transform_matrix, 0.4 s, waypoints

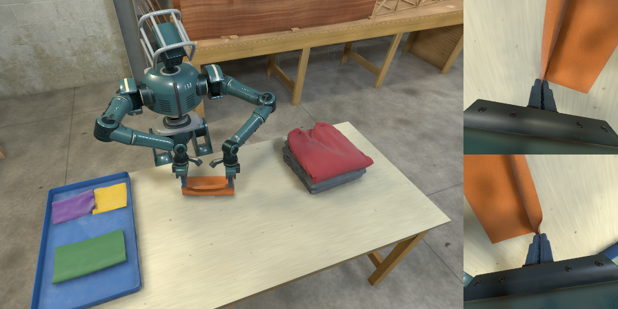R 441 -66 900, 20 -6 -98, 93 -29 21, 2. L 500 148 878, 20 -7 -98, -94 29 -21, 3. Base. Camera 1325 -137 1938, -67 24 -70, 33 94 0
right matrix: 0.294 0.934 0.203 0.441 0.956 -0.288 -0.059 -0.066 0.004 0.211 -0.977 0.900; gripper: 0.002
left matrix: -0.294 -0.935 0.198 0.500 -0.956 0.287 -0.066 0.148 0.005 -0.209 -0.978 0.878; gripper: 0.003
base: 0.000 0.000 0.000

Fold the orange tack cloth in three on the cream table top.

right matrix: 0.295 0.913 0.281 0.410 0.956 -0.282 -0.085 -0.057 0.002 0.293 -0.956 0.906; gripper: 0.005
left matrix: -0.294 -0.915 0.275 0.476 -0.956 0.280 -0.092 0.156 0.007 -0.289 -0.957 0.882; gripper: 0.002
